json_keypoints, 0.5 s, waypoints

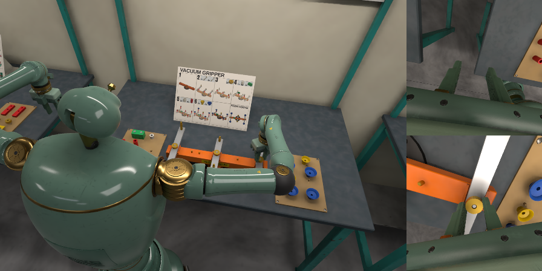R 410 -533 115, 0 0 -100, 51 -86 0, 29. L 391 402 242, 0 0 -100, -1 -100 0, 45. Base. Camera -360 -377 1019, 69 10 -72, 17 -99 3
{"right": {"points": [409.9, -533.3, 235.2, 397.5, -512.2, 115.2, 422.4, -554.4, 115.1]}, "left": {"points": [390.2, 402.4, 362.4, 390.2, 369.8, 242.5, 391.0, 434.5, 242.4]}, "base": [0.0, 0.0, 0.000]}

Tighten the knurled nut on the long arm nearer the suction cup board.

{"right": {"points": [410.5, -533.5, 235.7, 414.9, -513.5, 115.7, 405.6, -553.3, 115.7]}, "left": {"points": [390.2, 402.4, 362.5, 390.1, 369.8, 242.5, 390.9, 434.4, 242.4]}, "base": [-0.1, 0.0, 0.000]}
